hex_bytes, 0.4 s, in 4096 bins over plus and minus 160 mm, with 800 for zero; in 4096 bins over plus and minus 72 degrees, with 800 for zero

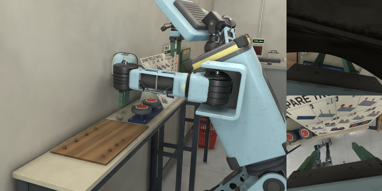R 182 136 1534, 0 100 0, 38 0 93, 110. L -91 373 1341, -8 100 3, 37 0 93, 50. Base. Camera 421, 1 24 97, 100 -2 0

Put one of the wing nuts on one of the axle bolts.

8008008008008008000007FC8068548008008008A7800800800
